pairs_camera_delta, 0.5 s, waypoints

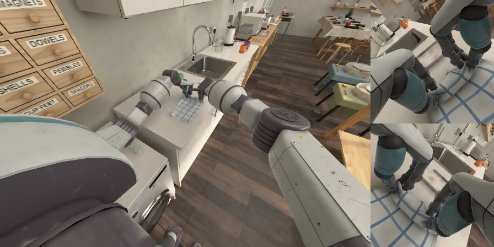R 121 -195 966, -1 53 85, 16 -83 53, 0, tips 21 48 153, 30 68 155, 6 67 154. L 23 -233 1001, 9 57 81, -70 62 -36, 1, tips 22 -47 153, 30 -68 154, 6 -68 154. Head 33 49. Camera 1534, 0 -66 -75

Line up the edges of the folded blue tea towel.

R: position x=+3 y=-14 z=-7 rotation rx=+0.1 ry=+0.1 rz=-0.1 grip=+11 thumb thumb_x=+1 thumb_y=-7 thumb_z=+1 index index_x=+0 index_y=+6 index_z=+0 middle middle_x=+0 middle_y=+8 middle_z=+1 | L: position x=+2 y=-13 z=-7 rotation rx=+0.1 ry=+0.0 rz=+0.0 grip=+11 thumb thumb_x=+0 thumb_y=+6 thumb_z=+0 index index_x=+0 index_y=-8 index_z=+0 middle middle_x=+0 middle_y=-7 middle_z=+1
